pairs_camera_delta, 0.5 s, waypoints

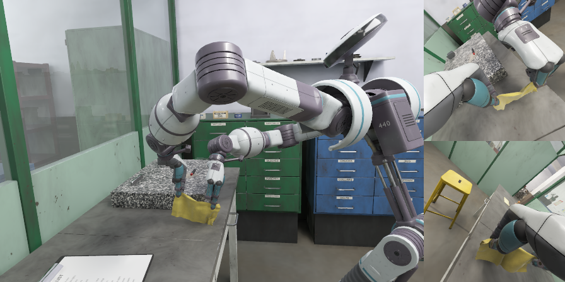R 3 248 1182, -15 99 7, -17 4 -98, 0, tips 21 47 154, 26 66 156, 9 56 79. L -131 202 1195, 3 100 8, -20 8 -98, 0, tips 22 -53 154, 25 -73 156, 9 -56 79. Camera 1401, -4 -98 -19

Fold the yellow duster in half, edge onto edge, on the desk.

R: position x=+0 y=+1 z=+1 rotation rx=+0.3 ry=+0.0 rz=+0.1 thumb thumb_x=+1 thumb_y=+14 thumb_z=-4 index index_x=+1 index_y=-15 index_z=-6 middle middle_x=+0 middle_y=+0 middle_z=+0 | L: position x=+1 y=+0 z=+1 grip=+1 thumb thumb_x=+1 thumb_y=-15 thumb_z=-5 index index_x=+1 index_y=+16 index_z=-5 middle middle_x=+0 middle_y=+0 middle_z=+0
